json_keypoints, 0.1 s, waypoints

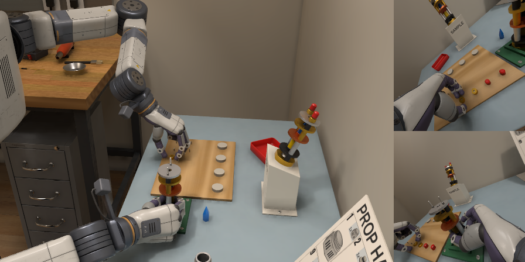R 539 -107 864, 5 93 -36, 99 -1 12, 7, tips 22 31 124, 17 63 125, 6 43 72, -10 40 64, -21 39 58. L 504 119 844, 3 0 -100, -100 1 -3, 20, tips 14 -29 124, 24 -65 125, 6 -65 125, -10 -41 60, -22 -40 54. Base. Camera 677 -840 1475, -9 86 -50, 99 11 1
{"right": {"points": [532.7, -218.6, 906.8, 525.5, -106.5, 862.5, 552.6, -106.8, 865.7], "thumb": [22.1, 30.9, 123.7], "index": [16.9, 63.0, 125.0], "middle": [5.8, 43.4, 72.1], "ring": [-10.1, 40.0, 64.5], "little": [-21.1, 38.9, 58.2]}, "left": {"points": [500.4, 119.5, 964.1, 483.4, 119.6, 843.6, 523.8, 119.3, 844.7], "thumb": [14.5, -29.3, 124.2], "index": [23.5, -64.6, 124.9], "middle": [6.0, -64.8, 124.8], "ring": [-10.0, -41.3, 60.1], "little": [-21.9, -40.1, 54.5]}, "base": [0.0, 0.0, 0.000]}

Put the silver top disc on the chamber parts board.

{"right": {"points": [533.4, -217.9, 896.3, 524.9, -106.8, 849.5, 553.0, -107.0, 852.5], "thumb": [14.8, 29.6, 123.9], "index": [15.0, 63.4, 125.1], "middle": [6.7, 43.5, 70.9], "ring": [-10.3, 40.2, 64.3], "little": [-21.0, 39.3, 57.6]}, "left": {"points": [503.1, 119.6, 965.7, 485.3, 119.6, 845.2, 526.3, 119.7, 846.1], "thumb": [14.6, -28.9, 124.2], "index": [23.6, -64.4, 125.0], "middle": [6.0, -65.0, 124.9], "ring": [-10.0, -40.2, 65.5], "little": [-20.8, -38.9, 58.4]}, "base": [-0.4, 0.0, 0.000]}
